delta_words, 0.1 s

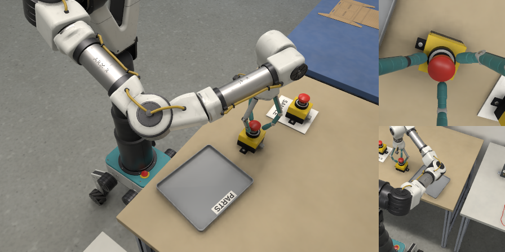R 226 733 651, 1 100 0, 73 0 68, 47, tips 0 -31 199, 25 15 199, -26 15 199. Camera 1677, 1 75 66, 100 -2 0

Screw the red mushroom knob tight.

R near 1 ccw 5 tipleft 1 open 3t500499501i501501500m497501500
